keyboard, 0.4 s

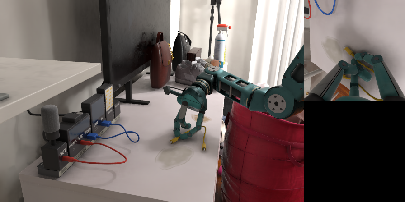R 89 389 789, -37 82 -43, 53 57 63, 16, tips 0 30 107, 8 5 149, -8 5 149. Base. Camera 405, 0 33 94, 100 0 0

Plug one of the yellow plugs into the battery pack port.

> d6 r29 w6 x4 thumb 0 -1 -2
